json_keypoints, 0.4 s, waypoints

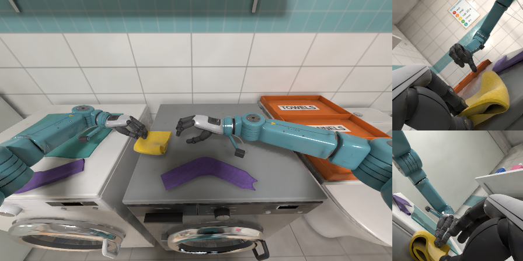R 545 40 81, 11 72 -69, 10 68 73, 32, tips 15 24 124, 21 70 125, 4 71 125. L 601 217 34, -2 -65 -76, 3 76 -65, 5, tips 15 -33 125, 22 -52 126, 7 -53 127. Base. Head 0 40. Camera 209 0 394, 76 0 -65, 0 -100 0
{"right": {"points": [532.5, -46.2, 164.0, 542.6, 22.4, 62.6, 548.0, 57.6, 100.2], "thumb": [15.2, 23.7, 124.3], "index": [21.0, 70.3, 125.4], "middle": [3.8, 70.6, 125.4]}, "left": {"points": [603.6, 295.0, 124.8, 601.0, 226.5, 25.6, 600.2, 207.7, 41.6], "thumb": [15.3, -32.5, 125.4], "index": [21.8, -51.9, 126.1], "middle": [7.4, -52.7, 126.8]}, "base": [0.0, 0.0, 0.000], "head": [0.000, 0.701]}

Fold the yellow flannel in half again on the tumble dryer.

{"right": {"points": [523.9, -9.0, 141.4, 533.7, 64.8, 44.9, 537.4, 93.2, 76.4], "thumb": [15.4, 30.5, 123.3], "index": [21.0, 64.7, 124.4], "middle": [3.8, 66.6, 124.9]}, "left": {"points": [603.7, 295.0, 124.5, 601.0, 224.7, 26.8, 600.3, 209.5, 39.8], "thumb": [19.6, -70.8, 107.7], "index": [18.2, -26.7, 113.3], "middle": [4.7, -38.4, 118.6]}, "base": [0.0, -0.1, 0.000], "head": [0.002, 0.701]}
